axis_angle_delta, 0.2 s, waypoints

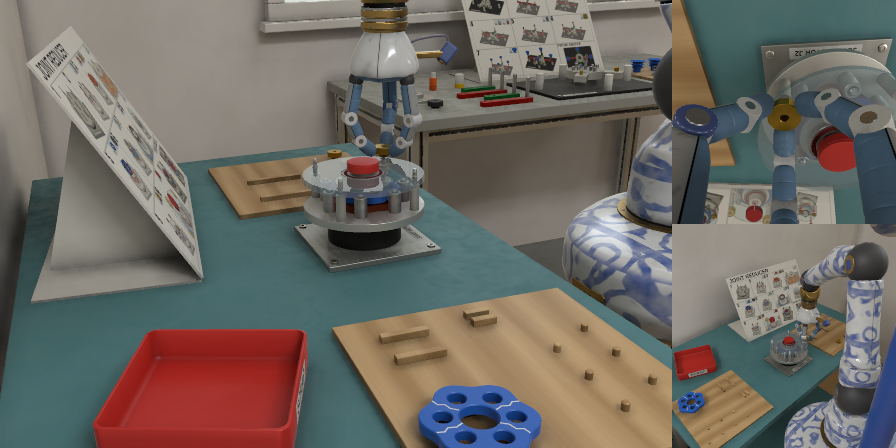R 393 -198 116, 1 0 -100, 55 84 0, 19, tips 0 -17 147, 16 9 146, -16 9 147. Base. Camera 758 666 361, -30 -88 -36, -94 33 -3

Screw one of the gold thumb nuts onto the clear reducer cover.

position: 0.0 0.0 -0.1; rotation: 0.01 -0.02 -1.00 30.1; gripper: 0.5; thumb: 0.0 1.3 -0.6; index: -1.5 -0.8 -0.8; middle: 1.5 -1.1 -0.8
base: 0.0 0.0 0.0
